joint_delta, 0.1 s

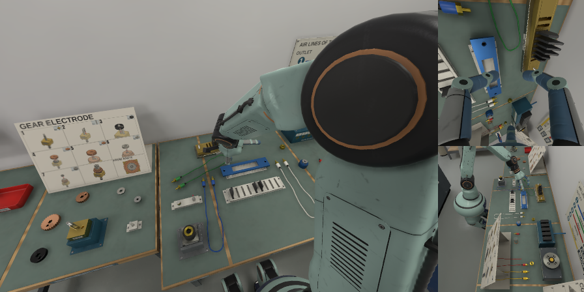R joints -8 10 120 -51 26 87, 480 -18 130, 41 -27 -87, 70 -52 50, 102, tips 0 -32 147, 28 16 147, -98 57 127. Torso joints 222. Base. Camera 50 185 650, 66 -22 -72, -32 -95 0

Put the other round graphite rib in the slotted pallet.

R483468524646567370501t500500500i500501500 B500500500
